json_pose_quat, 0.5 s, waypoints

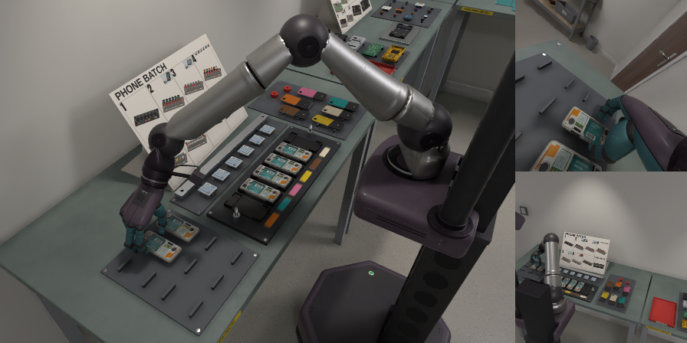R 506 465 23, 0 0 -100, 0 100 0, 48, tips 15 15 124, 24 78 125, 7 78 125, -10 40 66, -21 39 59. Camera 5 819 737, 39 -64 -67, -85 -52 0
{"arm": {"position": [0.506, 0.465, 0.023], "rotation": [0.002, 0.001, 1.000, -0.001], "gripper": 0.048, "thumb": [0.015, 0.015, 0.124], "index": [0.024, 0.078, 0.125], "middle": [0.007, 0.078, 0.125], "ring": [-0.010, 0.040, 0.066], "little": [-0.021, 0.039, 0.059]}}

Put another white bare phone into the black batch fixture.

{"arm": {"position": [0.506, 0.464, 0.007], "ring": [-0.010, 0.040, 0.065]}}
